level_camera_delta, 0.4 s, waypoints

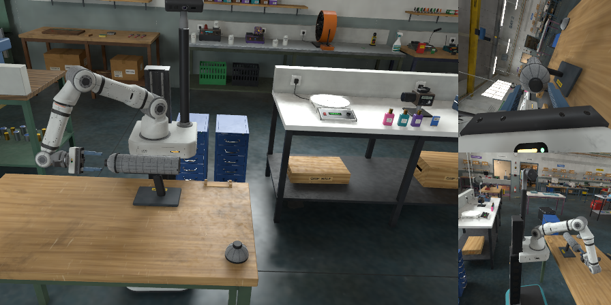R -523 768 1324, 100 2 0, -2 92 -40, 55. Base. Camera 948, 2 47 89, 100 -5 0

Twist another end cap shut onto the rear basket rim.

R450444462495495552500 B500500500
